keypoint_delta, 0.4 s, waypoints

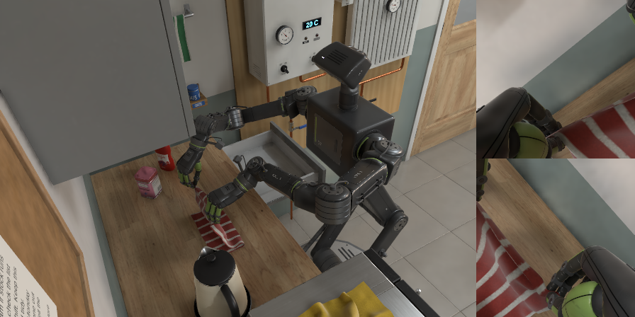R -247 915 1015, 3 100 2, -73 3 -68, 0, tips 16 46 121, 20 59 125, 5 56 123, -12 53 122, -28 55 109. L -169 914 845, -36 92 -18, 82 40 41, 0, tips 13 -43 124, 20 -50 126, 5 -51 126, -13 -47 122, -28 -49 109. Base. Camera 2002, -6 62 78, 100 9 0

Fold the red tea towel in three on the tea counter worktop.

Rt501515493i500487495m499498499l500500500 L501500499t503492498i501507497m500504498r500500500l500499500
